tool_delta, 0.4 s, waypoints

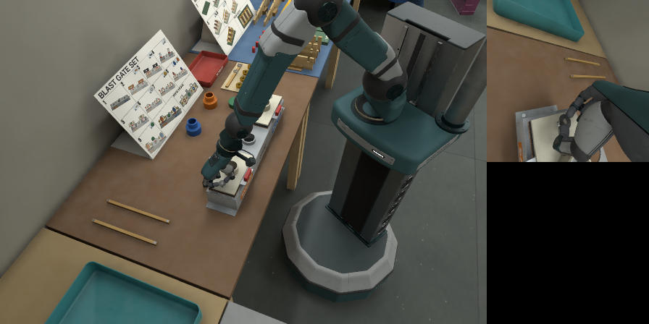R -108 885 633, 17 98 8, -94 19 -30, 8, tips 18 30 107, 18 61 108, 7 44 66. Base. Camera 1801, -3 78 63, 100 4 0

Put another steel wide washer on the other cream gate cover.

R501499501500499499497t500501499i500497499m500500500 B500500500
